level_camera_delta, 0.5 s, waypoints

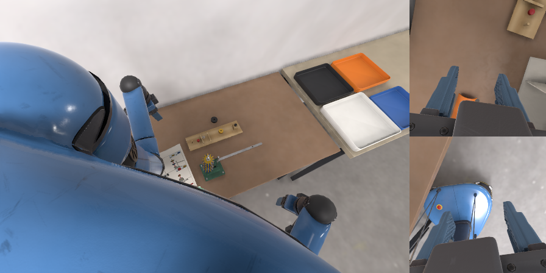R 329 750 71, 6 99 11, 88 0 -47, 70. L -237 738 502, 19 98 10, 48 -1 -87, 53. Base. Camera 1747, 0 89 45, 100 0 0

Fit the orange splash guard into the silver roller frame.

R500500500 L329543453506510489494
